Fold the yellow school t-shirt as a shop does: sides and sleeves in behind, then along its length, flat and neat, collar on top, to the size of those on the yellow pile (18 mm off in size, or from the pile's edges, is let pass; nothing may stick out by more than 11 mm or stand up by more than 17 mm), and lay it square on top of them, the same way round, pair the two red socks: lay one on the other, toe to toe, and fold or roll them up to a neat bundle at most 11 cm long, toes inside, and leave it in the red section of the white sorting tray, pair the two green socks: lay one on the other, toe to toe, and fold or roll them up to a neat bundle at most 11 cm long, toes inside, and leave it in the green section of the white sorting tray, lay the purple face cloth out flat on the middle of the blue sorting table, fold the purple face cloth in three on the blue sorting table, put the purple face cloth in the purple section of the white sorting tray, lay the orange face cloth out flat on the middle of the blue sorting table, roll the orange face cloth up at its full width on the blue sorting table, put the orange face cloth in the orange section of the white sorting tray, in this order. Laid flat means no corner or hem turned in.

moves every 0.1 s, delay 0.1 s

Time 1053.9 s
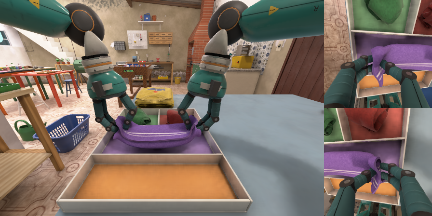C524 R522543318483599500599517499005t500489644i512511646m488511645e594479278 L472544318517599500599483500005t500512644i512489645m488489645e402467279 E500524

R501507500500500498500 L500506500500500503500
R500507500500500497500 L499506500500500503500
R500506500500500497500 L499505500500500503500
R500505500500500497500 L499505500
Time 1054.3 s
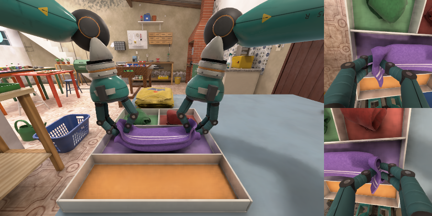C524 R522546318487599500599513500005t500488644i512511646m488511645e593480279 L472547319513599500599487499005t500511644i512489645m488489645e404467280 E500524

R501505500500500497500 L499506500500500502500
R501505500500500497500 L499506500500500503500
R501506500 L499506500
R501506500 L500506500500500502500
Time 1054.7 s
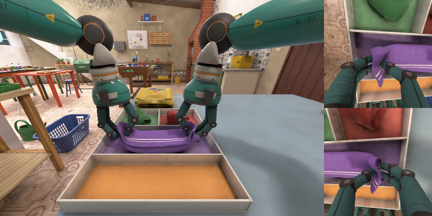C524 R522548318490599500599510500005t500488644i512511646m488510645e591480280 L472549319510599500599490499005t500512644i512489645m488489645e406468280 E500524

R501507500500501498500 L500507500
R501506500 L500507500
R500506500 L500506500500500501500
R500506500 L501505500
